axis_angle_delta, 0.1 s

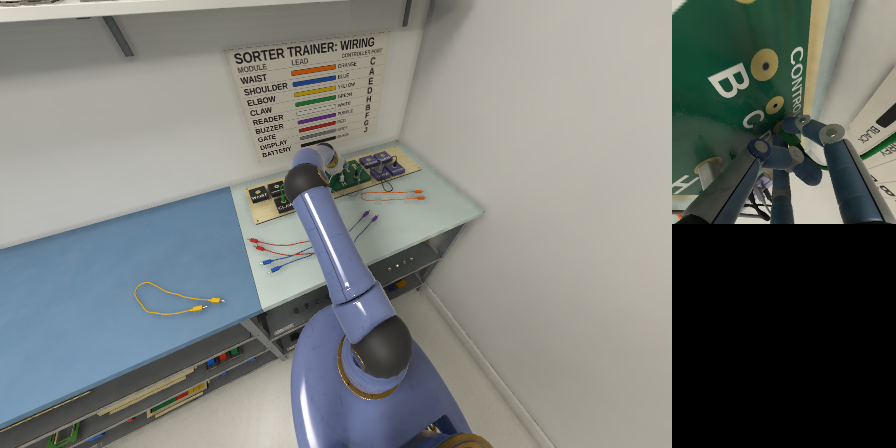R 758 -259 39, 51 -47 -72, 50 -52 69, 17, tips 0 28 102, 11 1 144, -10 0 143. Base. Camera 9 117 654, 57 -28 -77, -44 -90 0

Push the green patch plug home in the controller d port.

position: 0.0 0.0 0.0; rotation: -0.01 1.00 -0.03 0.1; gripper: 0.1; thumb: 0.0 -0.1 -0.2; index: -1.5 -0.3 -0.8; middle: 1.5 -0.3 -0.7
